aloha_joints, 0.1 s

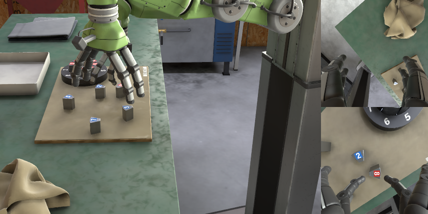R joints 0 -39 78 58 138 114 -76, 434 -220 83, 7 -8 -99, -79 -62 0, 126, tips 18 -98 131, 18 104 128, -18 31 147, -18 -31 147. L joints 12 13 82 20 115 154 -128, 565 300 301, 0 0 -100, 64 -77 0, 126, tips 18 74 147, 18 -74 147, -18 -74 147, -18 74 147. Torso joints 845. Base. Camera 737 1213 739, -27 -84 -47, -95 30 1
[0.210, 0.222, 1.434, 0.352, 2.005, 2.686, -2.229, 1.00, 0.018, 0.074, 0.147, 0.018, -0.074, 0.147, -0.018, -0.074, 0.147, -0.018, 0.074, 0.147, 0.006, -0.684, 1.365, 1.011, 2.407, 1.986, -1.331, 1.00, 0.018, -0.098, 0.131, 0.018, 0.104, 0.128, -0.018, 0.031, 0.147, -0.018, -0.031, 0.147, 0.845, 0.000, 0.000, 0.000]

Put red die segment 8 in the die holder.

[0.210, 0.221, 1.436, 0.352, 2.005, 2.686, -2.229, 1.00, 0.018, 0.074, 0.147, 0.018, -0.074, 0.147, -0.018, -0.074, 0.147, -0.018, 0.074, 0.147, 0.009, -0.680, 1.358, 1.009, 2.413, 1.980, -1.331, 1.00, 0.018, -0.098, 0.131, 0.018, 0.104, 0.129, -0.018, 0.031, 0.147, -0.018, -0.032, 0.146, 0.845, 0.000, 0.000, 0.000]
